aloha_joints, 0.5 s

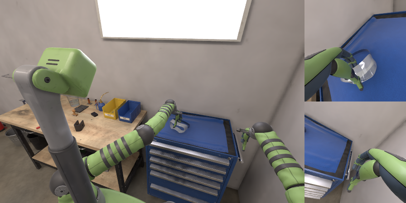R joints 87 57 101 98 -93 62 26, 609 -578 1111, 8 -1 -100, 98 -17 8, 51, tips 14 8 146, 23 74 144, 6 73 144. L joints -53 87 -82 53 -105 -53 158, 788 -134 1026, -5 2 -100, -94 34 5, 51, tips 15 -8 146, 23 -73 144, 7 -75 144. Torso joints 522. Camera -174 -262 1761, 83 29 -48, 33 -94 -1
[-0.924, 1.522, -1.429, 0.922, -1.831, -0.933, 2.752, 0.43, 0.015, -0.008, 0.146, 0.023, -0.073, 0.144, 0.007, -0.075, 0.144, 1.514, 0.992, 1.770, 1.712, -1.616, 1.080, 0.461, 0.43, 0.014, 0.008, 0.146, 0.023, 0.074, 0.144, 0.006, 0.073, 0.144, 0.522]

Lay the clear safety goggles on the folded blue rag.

[-0.925, 1.522, -1.429, 0.924, -1.831, -0.934, 2.752, 0.52, 0.015, -0.002, 0.146, 0.023, -0.079, 0.144, 0.007, -0.080, 0.144, 1.514, 0.992, 1.770, 1.712, -1.616, 1.080, 0.461, 0.43, 0.015, 0.008, 0.145, 0.023, 0.074, 0.144, 0.006, 0.073, 0.144, 0.522]
